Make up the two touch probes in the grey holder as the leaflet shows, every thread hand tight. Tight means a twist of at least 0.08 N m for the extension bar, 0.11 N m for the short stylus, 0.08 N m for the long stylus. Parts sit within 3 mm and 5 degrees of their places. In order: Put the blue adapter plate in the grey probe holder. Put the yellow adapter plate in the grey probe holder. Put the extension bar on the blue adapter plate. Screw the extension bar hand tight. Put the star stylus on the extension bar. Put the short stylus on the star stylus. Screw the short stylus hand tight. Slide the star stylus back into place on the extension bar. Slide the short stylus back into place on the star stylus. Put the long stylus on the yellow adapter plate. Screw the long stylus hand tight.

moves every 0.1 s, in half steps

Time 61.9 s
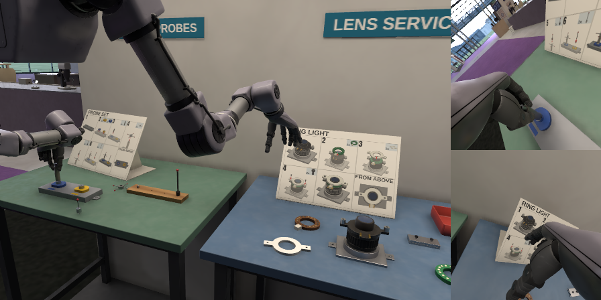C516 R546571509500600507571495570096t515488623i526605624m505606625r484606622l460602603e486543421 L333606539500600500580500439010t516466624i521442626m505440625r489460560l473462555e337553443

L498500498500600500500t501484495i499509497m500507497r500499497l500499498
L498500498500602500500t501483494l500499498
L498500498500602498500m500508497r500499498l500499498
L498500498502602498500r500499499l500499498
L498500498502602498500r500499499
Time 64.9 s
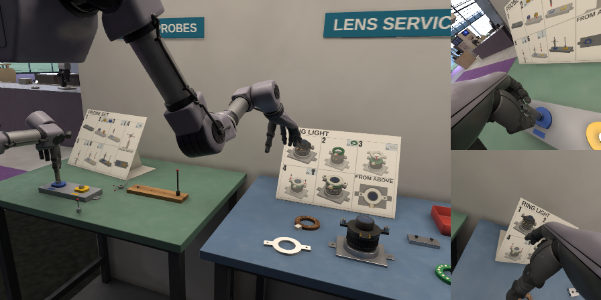C516 R546571509500600507571495570096t515488623i526605624m505606625r484606622l460602603e486543421 L333606538501600500540499408025t515473624i522433625m505433625r489460565l473462559e324551436

L502500502500388502500t500495500i500504500m500505500
L502500502500400502500i500504500m500505500
L500498502500426504500t500496500i500505500m500505500
L500498502500452504500t500496500i500505500m500505500
L500500500498476502500t500498500i500505500m500501500
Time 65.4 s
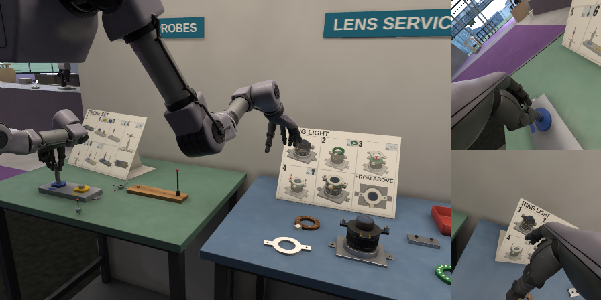C516 R546571509500600507571495570096t515488623i526605624m505606625r484606622l460602603e486543421 L333606539500600501593500464013t515468625i522440625m505440626r489460566l473462560e341553448

Lt501500500i500505500
Lt501497499i500501500m500502499
Lt501490498i500503499m500506498r500499499l500500499
L500500500500504500500t501487496i500504498m500507497r500500497l500500497
L500500500500518500500t501487496i500505498
L500502498500536500500i500506498m500507497r500500497l500500497
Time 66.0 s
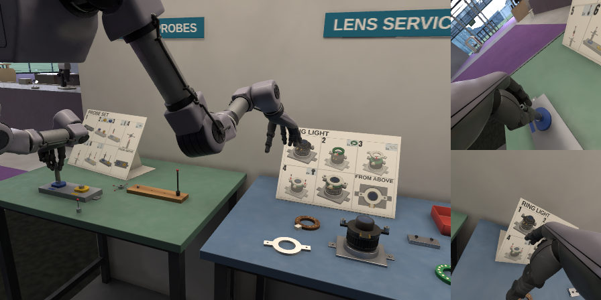C516 R546571509500600507571495570096t515488623i526605624m505606625r484606622l460602603e486543421 L333606539500600500591500460010t515466624i521441625m505440626r489460564l473462557e340553448

L500502498500564500500r500500497l500500498
L500500498500586500500t500488496r500500497l500500498
L500500498500596500500t501486496i500506498m500508497r500500497l500500498
L500502498500602498500t501484494i499507497r500499497l500499498
L500500498500604498500t501483494i499508497m500509496r500499497l500499498
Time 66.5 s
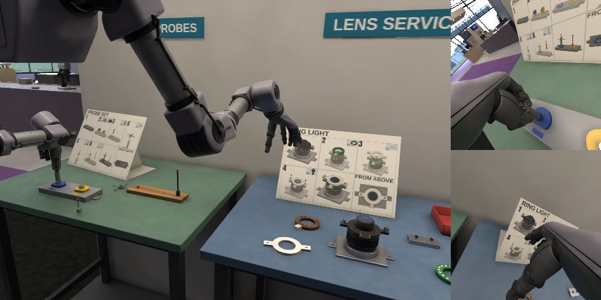C516 R546571509500600507571495570096t515488623i526605624m505606625r484606622l460602603e486543421 L333606538499600499540500409010t515466624i521442625m505441625r489460559l473462554e325551437

L498500498502604498500l500499498
L498500498502604498500r500499498l500499498
L498500498500604498500
L498500500498602498500
L498500500498602498500r500499500l500499499
